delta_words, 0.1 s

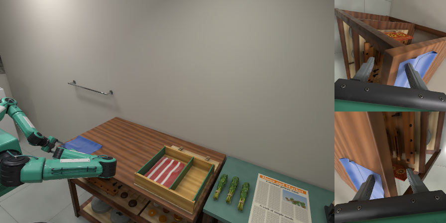R -585 925 1120, 21 74 64, -38 66 -65, 71. L -787 924 1250, 45 74 50, 37 -67 65, 70. Base. Camera 912, 2 41 91, 100 -5 0

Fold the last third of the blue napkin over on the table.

R left 1 down 2 near 2 tipaway 0 close 1 L left 2 down 1 near 3 tipaway 0 close 1 B500500500
